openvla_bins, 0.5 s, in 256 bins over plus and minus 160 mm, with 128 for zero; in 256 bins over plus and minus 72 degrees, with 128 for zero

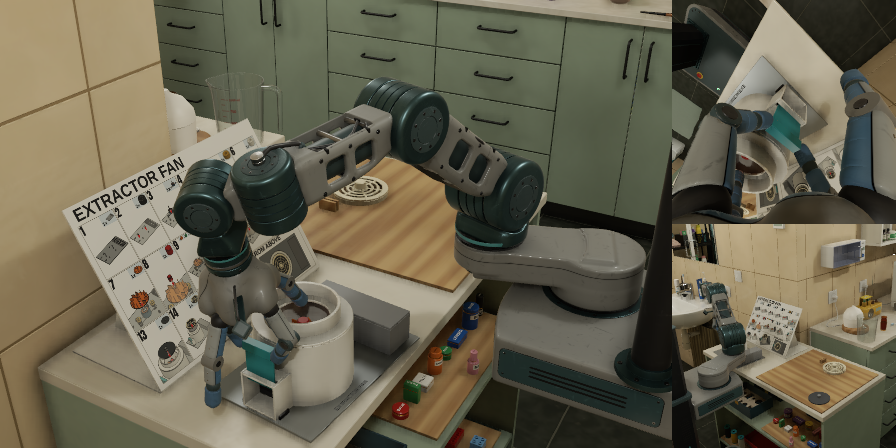R -106 166 1128, 16 75 64, -82 -26 51, 45, tips 0 -32 156, 97 0 156, 0 32 157, -98 0 155. Base. Camera 797, -1 -88 -47

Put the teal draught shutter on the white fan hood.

128 134 131 128 128 128 48 128 128 128 128 128 128 128 128 128 128 128 128 128 128 128
